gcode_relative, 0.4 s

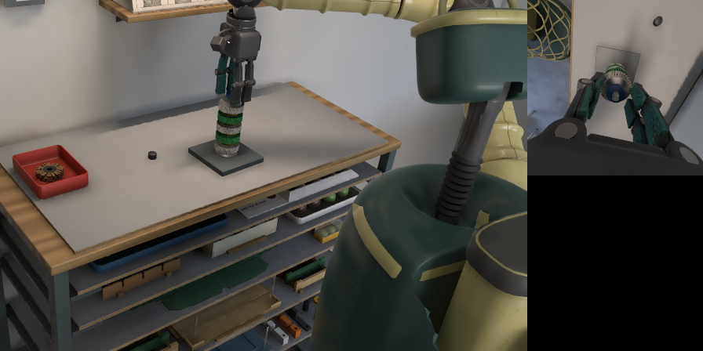R 670 63 185, 0 0 -100, 99 16 0, 46. Camera -475 659 756, 73 -45 -52, -46 -88 12

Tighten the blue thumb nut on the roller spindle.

G91 G1 X-0.2 Y0.2 Z-0.5 A0.0 B0.0 C41.4 S47.0
